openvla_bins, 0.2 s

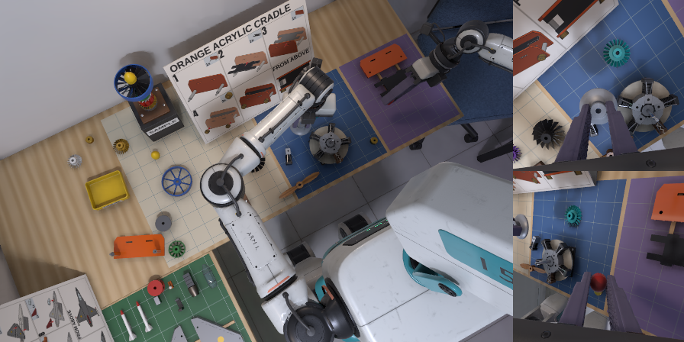R 385 -209 1060, -44 40 81, 77 -30 57, 25. L 129 -138 1055, 0 19 98, 100 2 0, 25. Base. Camera 1124, 0 -19 -98

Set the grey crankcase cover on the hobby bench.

128 128 128 128 128 128 0 120 128 141 128 127 119 0 128 128 128
